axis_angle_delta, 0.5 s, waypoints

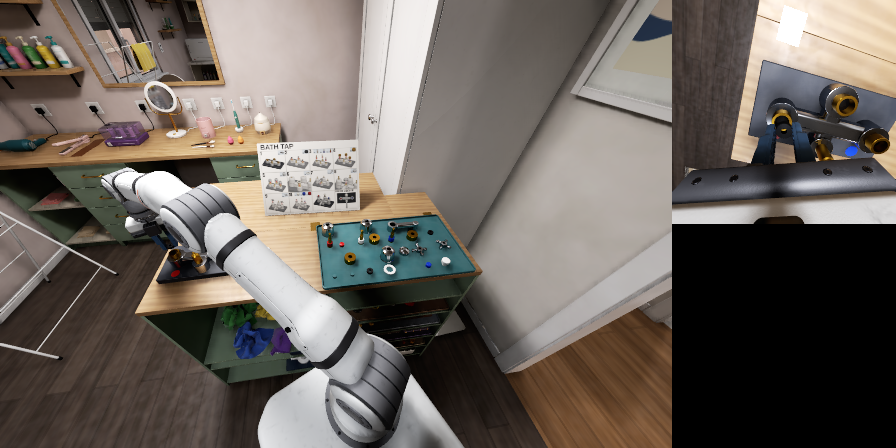R 697 313 111, -1 -1 -100, -3 -100 1, 20. Base. Head -31 43. Camera -5 107 657, 63 -38 -68, -51 -86 0

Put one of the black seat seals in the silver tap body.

position: 0.0 0.0 -0.9; rotation: 0.62 -0.78 -0.02 0.1; gripper: 1.2
base: 0.0 0.0 0.0
head: 0.1 0.0
